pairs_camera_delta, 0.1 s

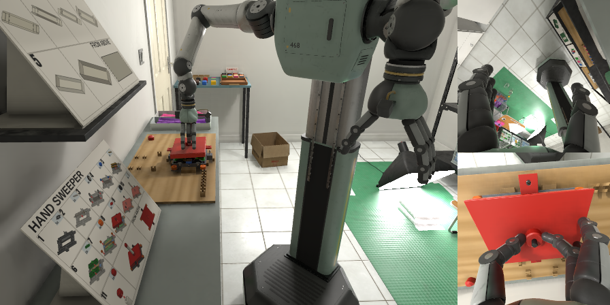R -170 -53 1314, 0 94 34, 4 34 -94, 25, tips 0 -22 144, 23 79 145, 0 21 146, -23 78 145. L 295 11 570, 0 91 41, -72 -29 63, 126, tips 0 76 145, 23 -74 147, 0 -74 147, -23 -74 147. Base. Camera 1400, 0 -91 -41

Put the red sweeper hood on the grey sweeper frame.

R: position x=+2 y=+1 z=+0 rotation rx=+0.6 ry=-0.6 rz=+1.3 grip=-14 thumb thumb_x=+0 thumb_y=+15 thumb_z=-5 index index_x=+0 index_y=+0 index_z=+0 middle middle_x=+0 middle_y=-23 middle_z=-9 ring ring_x=+0 ring_y=+0 ring_z=+0 | L: position x=+0 y=+0 z=+0 rotation rx=+0.1 ry=+0.0 rz=+0.0 | base forward=+0 left=+0 turn_left=+0.0
